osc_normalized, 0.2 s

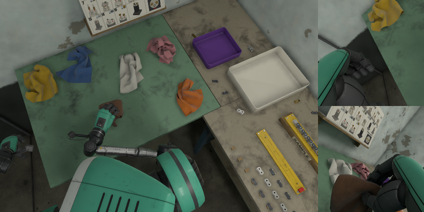R 467 -82 962, 47 -45 -76, 54 -53 65, 10, tips 16 36 123, 21 61 126, 4 60 125, -13 57 122, -27 57 109. L 453 319 983, 0 0 -100, -100 -2 0, 59, tips 14 -9 124, 21 -84 125, 4 -84 125, -13 -85 122, -28 -87 109. Base. Camera -27 -108 2042, 35 -16 -92, -43 -90 0

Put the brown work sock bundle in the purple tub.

[0.017, -0.083, 0.105, 0.000, 0.000, 0.000, 1.00, 0.000, 0.000, 0.000, 0.000, 0.000, 0.000, 0.000, 0.000, 0.000, 0.000, 0.000, 0.000, 0.000, 0.000, 0.000, 0.000, 0.000, 0.000, 0.000, 0.000, 0.000, -0.24, 0.000, 0.000, 0.000, 0.000, 0.000, 0.000, 0.000, 0.000, 0.000, 0.000, 0.000, 0.000, 0.000, 0.000, 0.000, 0.000, 0.000, 0.000]
